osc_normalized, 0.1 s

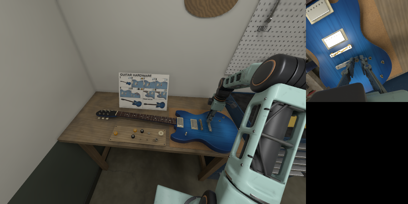R 581 -100 88, 0 0 -100, 100 -10 0, 22. Base. Head 15 42. Camera 1 157 687, 72 19 -67, 26 -97 0

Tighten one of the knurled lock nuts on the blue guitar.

[0.000, -0.001, 0.003, -0.001, -0.001, 0.317, 0.68, 0.000, 0.000, 0.000, 0.000, 0.000]
